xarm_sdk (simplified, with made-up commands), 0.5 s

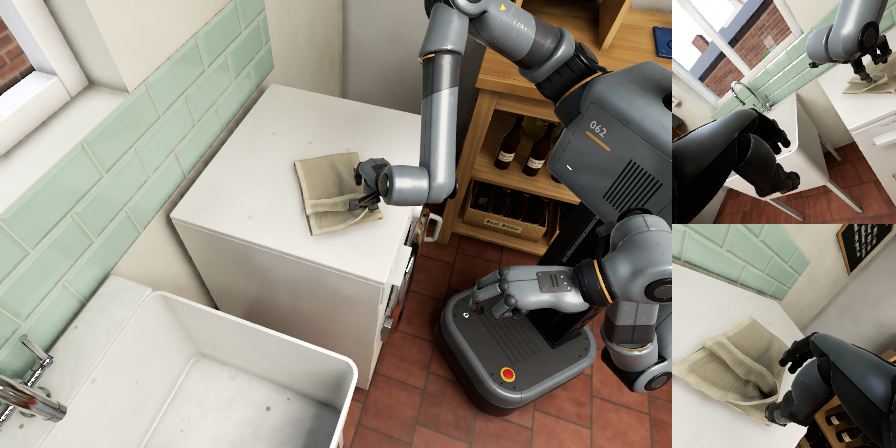R 507 -266 92, -4 -19 -98, -18 -96 19, 58, tips 17 10 123, 27 84 124, 6 84 125, -13 41 67. L 479 121 203, 22 -13 -97, -84 48 -26, 38, tips 17 -19 124, 26 -74 125, 6 -74 125, -13 -40 67. Camera 832 294 825, -24 -56 -80, -91 42 -2
right.set_servo_cartesian([506.9, -266.5, 91.9, 168.8, 0.0, -10.5])
right.set_gripper_position(512)
right.move_thumb(16.8, 9.5, 123.4)
right.move_index(27.0, 84.0, 124.5)
right.move_middle(5.6, 83.7, 124.6)
right.move_ring(-13.1, 40.7, 66.9)
left.set_servo_cartesian([478.7, 120.8, 203.2, -165.1, -0.1, -119.6])
left.set_gripper_position(334)
left.move_thumb(17.0, -19.5, 123.8)
left.move_index(26.0, -73.7, 124.6)
left.move_middle(5.6, -73.9, 124.7)
left.move_ring(-13.1, -40.1, 66.8)

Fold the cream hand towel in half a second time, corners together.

right.set_servo_cartesian([494.8, -281.9, 56.7, 172.1, 0.2, -10.5])
right.set_gripper_position(510)
right.move_thumb(17.0, 9.5, 123.4)
right.move_index(26.7, 83.5, 124.4)
right.move_middle(5.6, 83.7, 124.5)
right.move_ring(-13.3, 40.1, 66.4)
left.set_servo_cartesian([478.8, 120.9, 203.2, -165.1, -0.1, -119.6])
left.move_thumb(17.0, -19.6, 123.8)
left.move_index(26.5, -73.5, 124.6)
left.move_middle(5.6, -73.7, 124.6)
left.move_ring(-13.3, -40.0, 66.9)
